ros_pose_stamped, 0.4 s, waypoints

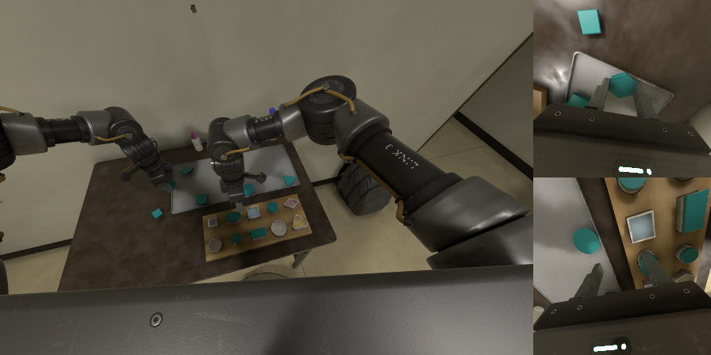R 444 79 80, 0 0 -100, -99 -16 0, 70. L 527 352 64, 1 1 -100, 91 41 1, 42. Base. Camera 121 -3 688, 56 -3 -83, -5 -100 0
right_pose: {position: {x: 0.4442, y: 0.0794, z: 0.0800}, orientation: {x: -0.761, y: 0.648, z: 0.002, w: 0.000}}
right_gripper: {position: 0.0702}
left_pose: {position: {x: 0.5271, y: 0.3519, z: 0.0643}, orientation: {x: 0.543, y: 0.840, z: 0.007, w: 0.004}}
left_gripper: {position: 0.0422}
base: {forward: 0.0000, left: 0.0000, turn_left: 0.000}

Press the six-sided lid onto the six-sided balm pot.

right_pose: {position: {x: 0.5082, y: 0.0526, z: 0.0471}, orientation: {x: -0.726, y: 0.688, z: 0.000, w: 0.000}}
left_pose: {position: {x: 0.3972, y: 0.2425, z: 0.0725}, orientation: {x: 0.589, y: 0.808, z: 0.002, w: -0.001}}
left_gripper: {position: 0.0338}
